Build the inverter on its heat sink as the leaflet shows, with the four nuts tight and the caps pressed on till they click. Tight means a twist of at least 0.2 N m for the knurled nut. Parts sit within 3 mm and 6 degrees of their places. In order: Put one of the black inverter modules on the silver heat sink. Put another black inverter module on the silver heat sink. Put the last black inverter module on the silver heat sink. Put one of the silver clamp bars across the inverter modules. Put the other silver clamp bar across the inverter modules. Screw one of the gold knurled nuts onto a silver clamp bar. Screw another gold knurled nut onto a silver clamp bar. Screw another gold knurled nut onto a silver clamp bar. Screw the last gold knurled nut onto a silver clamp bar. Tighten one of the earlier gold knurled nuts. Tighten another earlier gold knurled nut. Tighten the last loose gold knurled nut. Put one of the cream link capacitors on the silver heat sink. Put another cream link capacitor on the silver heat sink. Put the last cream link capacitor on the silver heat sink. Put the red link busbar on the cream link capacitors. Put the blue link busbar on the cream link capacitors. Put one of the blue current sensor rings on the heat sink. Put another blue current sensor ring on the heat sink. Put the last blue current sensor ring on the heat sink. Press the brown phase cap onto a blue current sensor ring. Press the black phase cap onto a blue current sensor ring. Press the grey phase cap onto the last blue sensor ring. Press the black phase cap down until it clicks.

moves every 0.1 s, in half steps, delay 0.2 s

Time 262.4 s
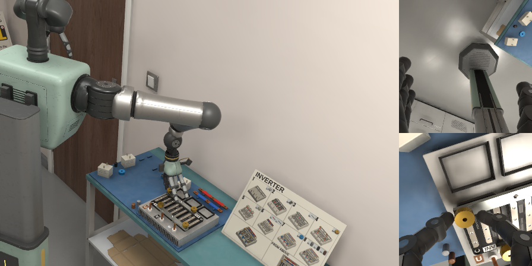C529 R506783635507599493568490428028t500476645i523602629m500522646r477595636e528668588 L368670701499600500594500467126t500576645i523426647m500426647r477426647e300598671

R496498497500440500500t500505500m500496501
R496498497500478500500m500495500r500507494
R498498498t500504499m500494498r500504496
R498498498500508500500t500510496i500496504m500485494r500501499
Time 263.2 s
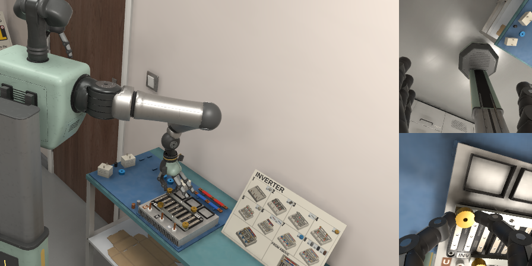C529 R506783635508599494578490439019t500481645i523597634m500517646r477594636e528668587 L368670701499600500594500467126t500576645i523426647m500426647r477426647e300598671

R498498498500606498500i500493505m500483493
R498498498500606500500r500495503
R500498498500606500500r500498501e501500496
R498498498498606498500i500496502
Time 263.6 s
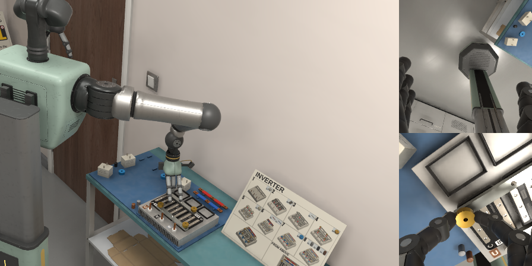C529 R506784635501599490508490401018t500481645i523590639m500517646r477590640e528669587 L368670701499600500594500467126t500576645i523426647m500426647r477426647e300598671

R498498498498606498500i500496502r500497501
R498498498500606500500i500496502r500496502
R499498496500606500500i500495503r500495503
R496498497500604498500i500495502r500494503
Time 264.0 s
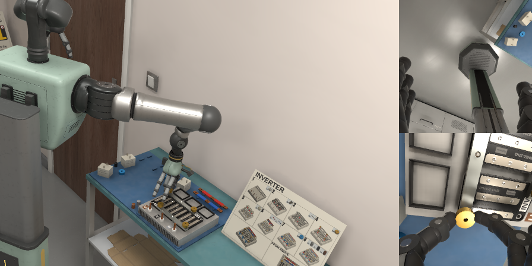C529 R506784635493599492434489426018t500481644i523585642m500517646r477585642e528670583 L368670701499600500594500467126t500576645i523426647m500426647r477426647e300598670

R496498497500606498500e500496478
R496498497500606500500
R496498497500606500500i500497501r500497501
R496498497500606498500
